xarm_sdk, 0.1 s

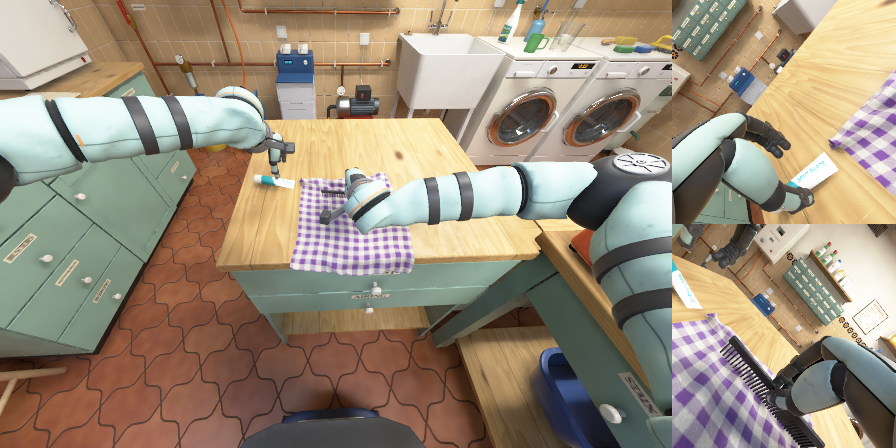R 635 -65 866, 44 0 -90, 90 0 44, 0, tips 13 33 104, 17 46 105, 4 45 105. L 702 109 901, 7 -1 -100, -99 10 -7, 47, tips 12 -9 104, 18 -69 105, 4 -69 106. Base. Head -3 34. Camera 222 -4 1242, 64 -4 -77, -5 -100 1
right.set_servo_cartesian([635.1, -65.2, 866.3, 154.1, 0.0, 90.3])
right.set_gripper_position(0)
right.move_thumb(13.4, 33.1, 104.5)
right.move_index(16.6, 45.8, 105.2)
right.move_middle(3.5, 45.0, 105.1)
left.set_servo_cartesian([702.3, 109.4, 900.8, -175.9, -0.2, -95.8])
left.set_gripper_position(496)
left.move_thumb(12.3, -9.5, 104.5)
left.move_index(17.9, -69.2, 105.4)
left.move_middle(3.7, -69.0, 105.6)
base.move(0.0, 0.0, 0.0)
head.move(-3.0, 34.4)

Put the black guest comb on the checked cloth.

right.set_servo_cartesian([634.5, -64.6, 862.7, 153.1, 0.0, 93.8])
right.set_gripper_position(4)
right.move_thumb(15.8, 49.0, 98.4)
right.move_index(16.5, 35.5, 101.0)
right.move_middle(3.6, 39.8, 102.8)
left.set_servo_cartesian([702.4, 109.6, 900.7, -175.8, -0.1, -95.8])
left.set_gripper_position(500)
left.move_thumb(12.3, -9.2, 104.5)
left.move_index(17.8, -68.5, 105.4)
left.move_middle(3.7, -68.4, 105.6)
base.move(0.1, 0.1, 0.0)
head.move(-3.0, 34.5)
